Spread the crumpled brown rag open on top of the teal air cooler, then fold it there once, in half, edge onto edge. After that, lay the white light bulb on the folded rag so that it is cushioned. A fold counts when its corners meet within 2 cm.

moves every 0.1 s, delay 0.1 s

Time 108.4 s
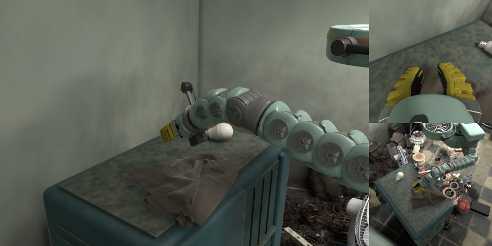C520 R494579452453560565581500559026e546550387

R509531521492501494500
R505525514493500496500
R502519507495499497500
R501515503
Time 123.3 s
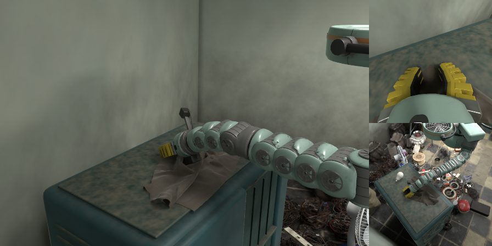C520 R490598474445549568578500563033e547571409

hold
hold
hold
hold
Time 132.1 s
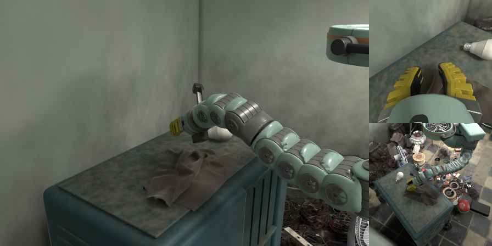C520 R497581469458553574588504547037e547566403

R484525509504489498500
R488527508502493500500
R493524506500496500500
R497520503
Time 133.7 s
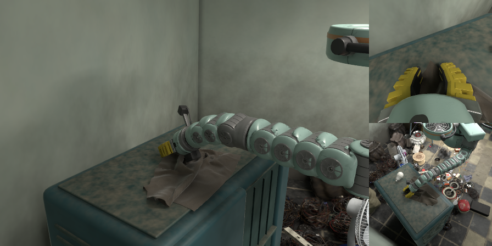C520 R490597473449556565579500562035e546564411

R499505501498499499500
R500505500
hold
R500500500
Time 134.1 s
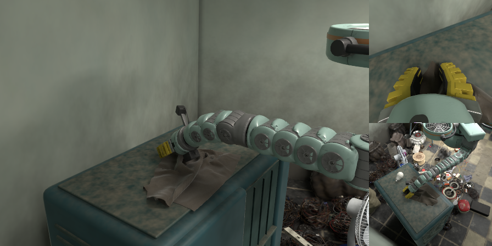C520 R489598473449558564578500562034e546564413

R501501501
R503504502e501495502
Re500493502
R502504500499500499500
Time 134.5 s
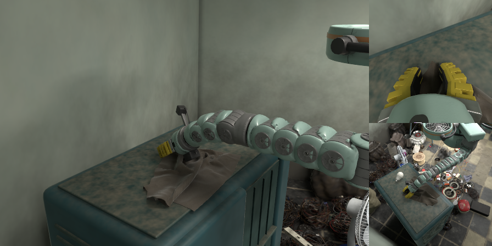C520 R489598474449558564578500562034e547563413

hold
hold
R502504500500500500506
R502504500500500500504
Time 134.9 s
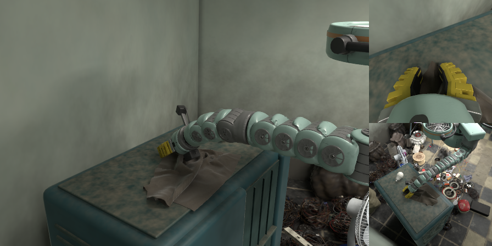C520 R489598474449559563578500562034e547562414

R503504500500500499490
R504504501
R504504501499500500490
R504504501499500500490
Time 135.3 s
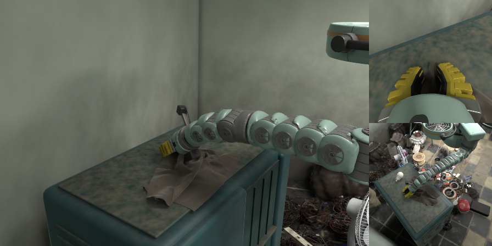C520 R490598474449558564578500562026e547561414

R504504501500500499490
hold
R502504500499500500495
R502504500499500500493
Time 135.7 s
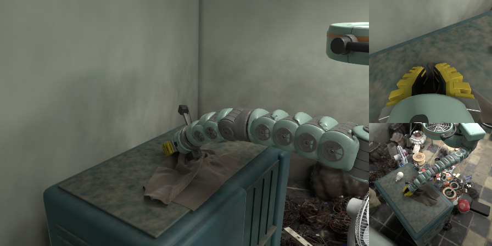C520 R491598475450558564578500562015e547560414

R502504500500500500494
hold
R501504499
hold
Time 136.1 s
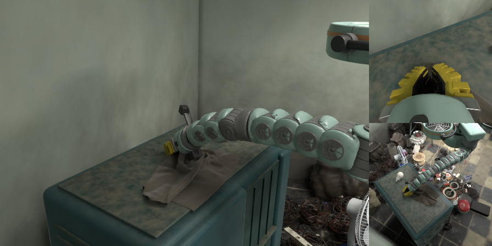C520 R491598475449558564578500562006e547560414

hold
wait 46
R502494499501500500500
R504484498502501501500
R504476497503501503500
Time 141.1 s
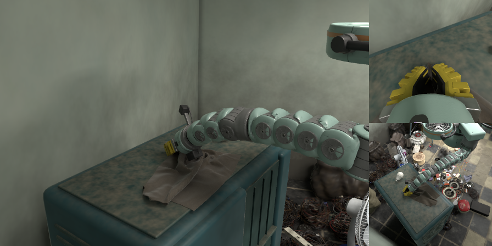C520 R492597475449557564578499562005e547556413

R504474497502502503500
R506475496501504502500
R508477495499507502495
R509479494498509502500
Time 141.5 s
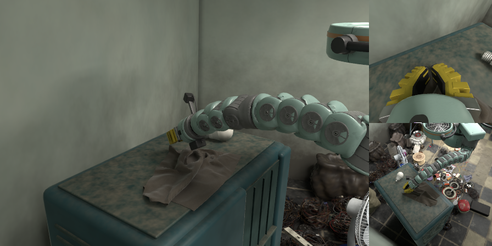C520 R494588473449554567580501560005e548549410

R511480494497510502500e497498480
R512482493496511502500e496504480
R511481492497511502500
R510484492497511502500
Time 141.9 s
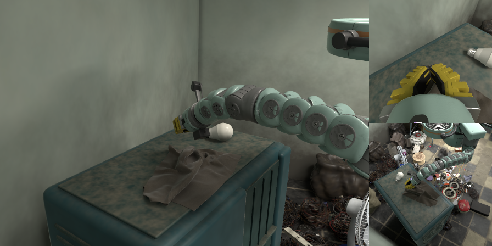C520 R499580471457556570587507548000e548547402

R506490495498507501500
R501497498499503500500
hold
R500499501e498510501
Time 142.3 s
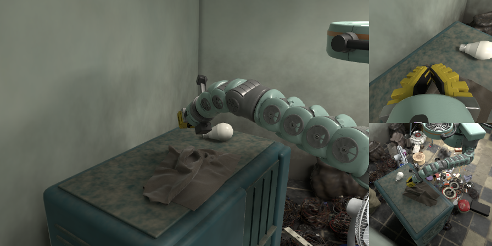C520 R501576468463558572592510539000e547547398

hold
hold
hold
R497504501500497498512
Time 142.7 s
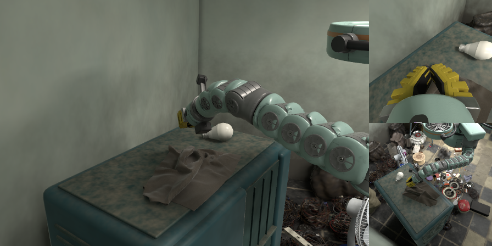C520 R502576469463558572592510538000e546550398

R494510502500493496536e500501508
R490516504501489494500e501505512
R488520504501486493540e501506515
R487522505501485493535e501505518
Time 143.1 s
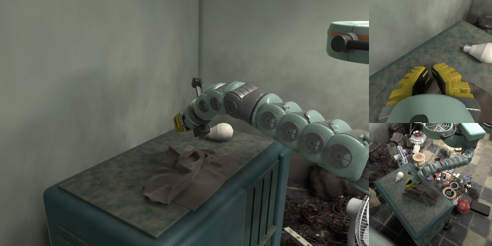C520 R499579469460560569588505547011e546551402

R486523506500486494527e501498523
R488524505500488495500e501498522
R491521504500491496500e502503518
R495519501499495498500
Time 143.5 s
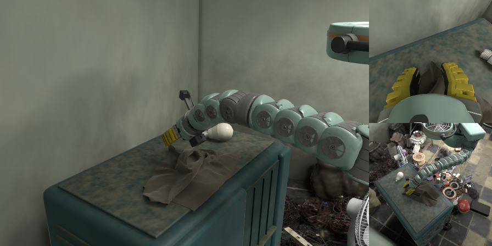C520 R493589472453563562577496563047e546552410

R499516501499497499500
R499512501
R499514500499499500500
R500511499
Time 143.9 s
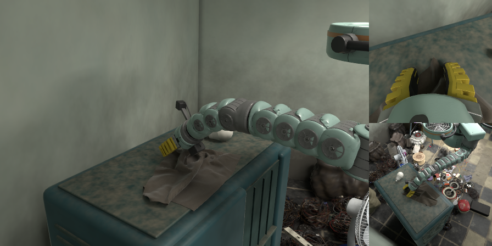C520 R492596472452565559574494567049e547557414

hold
R500504500499500499497
Re500504502
hold
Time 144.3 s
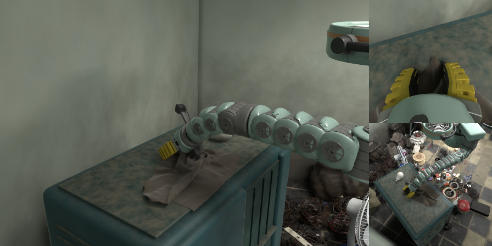C520 R491598473451565558574495567049e547559415

hold
R502503499
hold
hold
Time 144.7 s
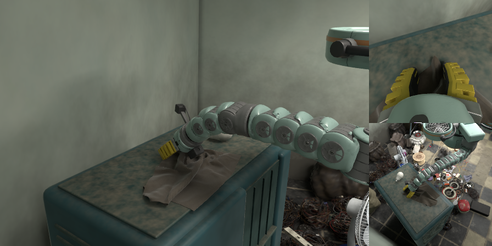C520 R491598472451565558574496567048e547558415

hold
R502503500500501499490
R503503501500501500490
R504504502500501500490
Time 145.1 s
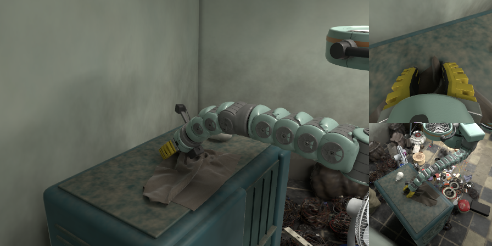C520 R492598473451565558574496567041e547559415

R504504502500501499490
R504503502500501499490
R504503502500501500490
R504503502499501500490
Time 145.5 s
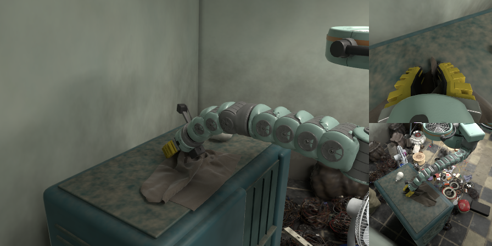C520 R493598474451565558575497566024e548558415

R504503502499502499490
R504503502
R503503501500501500492
hold
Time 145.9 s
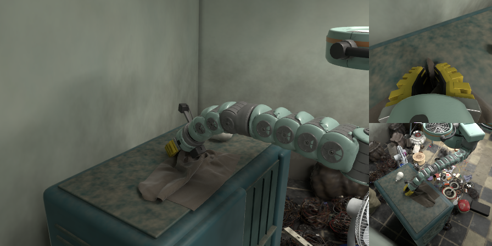C520 R493598474452565559576497565015e548559415

R502502501499501500500
R502501500499501500497
R502500500
R501500500500501500500
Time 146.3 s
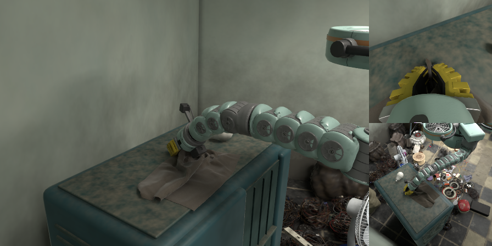C520 R494598474452566559577499564005e548558415

hold
hold
hold
hold
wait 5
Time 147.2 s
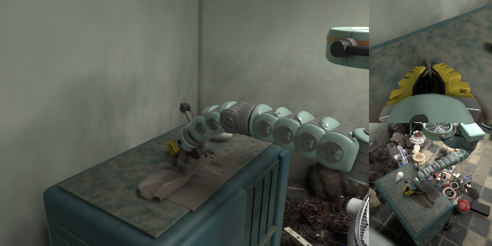C520 R494598475453566559577499563005e548558415

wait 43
R500499500
R501490498500503501500
R503481496500506501500
R503476493500507502500
R506478494500508502500
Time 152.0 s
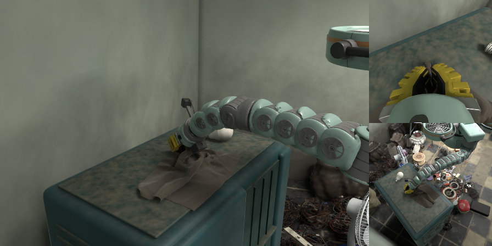C520 R495593473455565561581500559005e547555413

R508482494499510502500e495510484
R509484495498511502500
R509487494497512502500
R508488494497512503500
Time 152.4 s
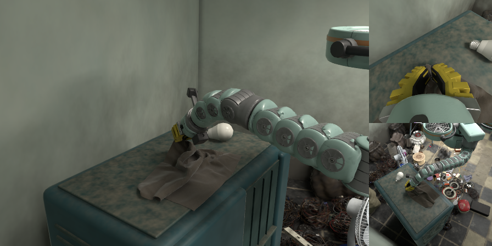C520 R499585471463565566589505545005e546555406

R509490495497511502500
R510491495497511502500
R509491496497512503500
R509492497497512503500
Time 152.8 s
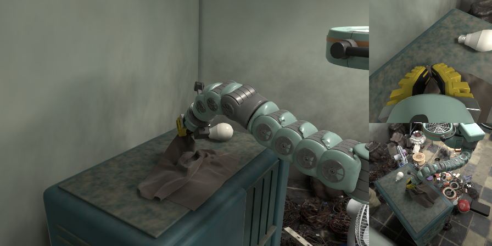C520 R502581469470567568594510532005e545556403

R510494497496511502500
R509496497496510503500
R509499498496511503500
R509501498496511502500
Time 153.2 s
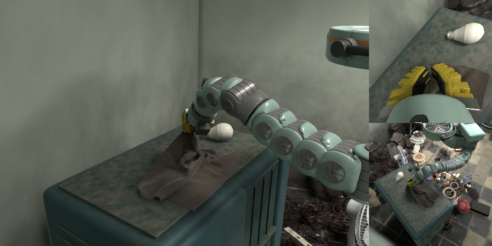C520 R507579467479570568598516513005e544554402

R510501499496511502500
R510502499496511503500
R510503499496511503500
R510503499496510503500
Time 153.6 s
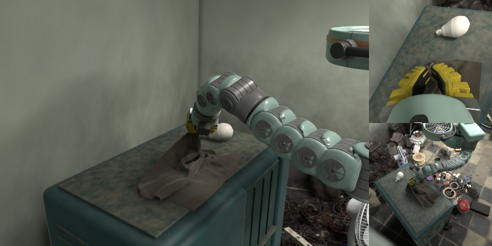C520 R510580467487573567598520498005e544554402

R510502499496510503500
R509502499496511503500
R510503499496511502500
R510503499496510502500
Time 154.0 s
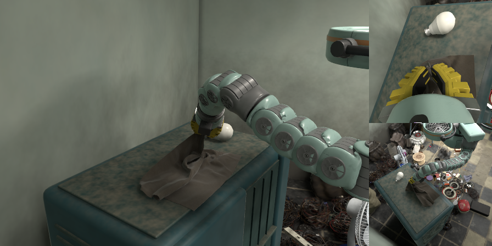C520 R515581466495577564595524479005e544552403

R509504499496510503500
R509505500497510503500
R509506501497509502500
R509506502496509502500
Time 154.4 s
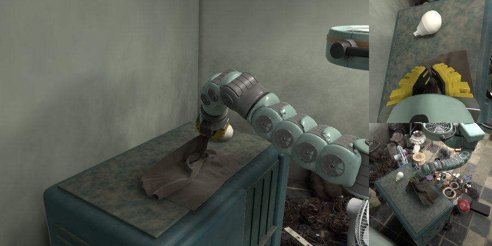C520 R519583466500580560590526465005e545552404

R509506502496509503500
R509507501497509503500
R510508501497510502500
R509508502497510502500
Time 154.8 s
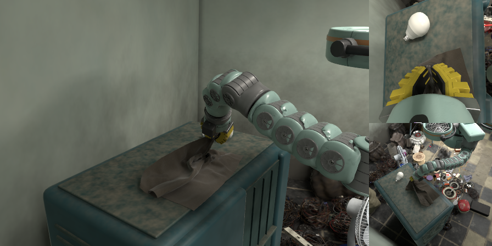C520 R523585467504582557584528453005e545551406

R509507503497509503500
R509507503497508503500
R509509503498508503500
R508510503498508503500
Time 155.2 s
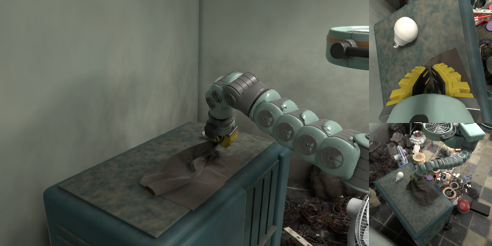C520 R527589468508585552575529441005e547551408

R507511504498507502500
R507510504498505502500
R505506502499503501500
hold
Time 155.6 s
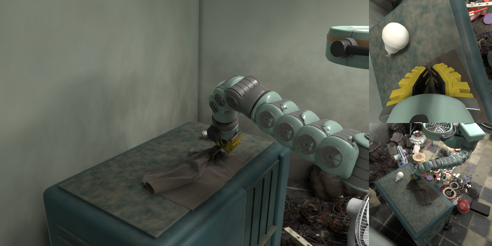C520 R530593470510587549569530433005e548552411

hold
hold
hold
R498490501501499499500
R496479501503497499500
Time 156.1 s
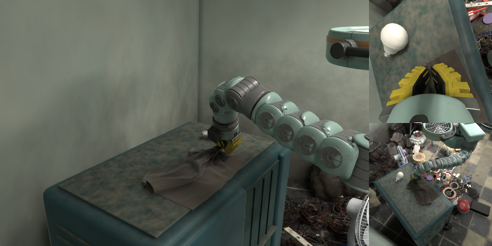C520 R530592470511586550569529434005e548552411

R494472500504495499500
R494472499504495498500
R496475500504496498500
R500481500503498499500
